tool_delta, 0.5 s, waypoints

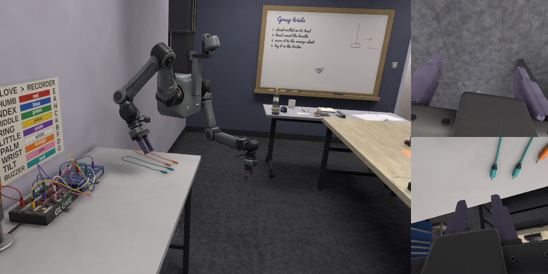R -252 515 1451, 50 84 -19, 35 0 94, 32. L 322 821 1898, 0 100 0, -42 0 -91, 94. Base. Camera 1436, 1 29 96, 100 -5 0

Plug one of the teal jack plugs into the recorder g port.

R486533592514456514500 L500500500 B500500500
